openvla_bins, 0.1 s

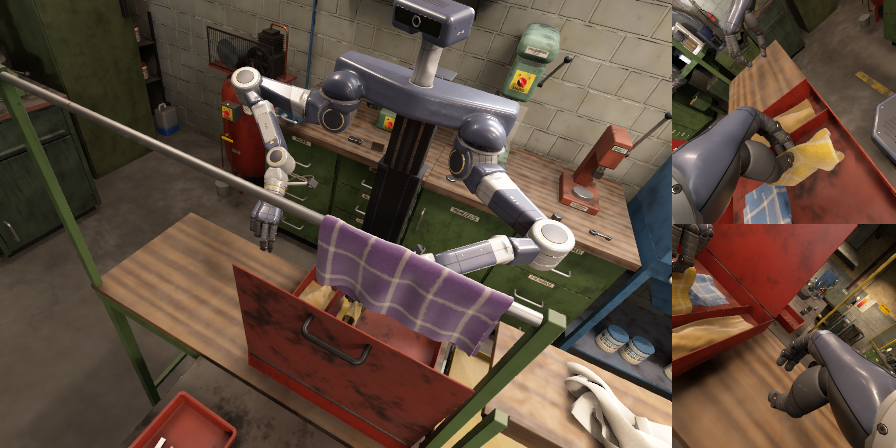R -187 54 1012, -18 90 40, -6 39 -92, 36, tips 15 21 124, 24 73 126, 6 72 125, -10 41 66, -21 39 60. L 58 196 948, -17 72 67, 88 42 -23, 0, tips 16 -42 122, 24 -56 125, 6 -57 124, -11 -43 56, -22 -42 51. Base. Camera 873, 15 -73 -66

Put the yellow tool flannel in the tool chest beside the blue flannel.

128 128 128 128 128 128 96 128 128 128 128 128 128 128 128 128 128 128 128 128 128 128 134 134 129 129 127 129 0 128 128 128 128 128 128 128 128 128 128 128 128 128 128 128 128 128 128
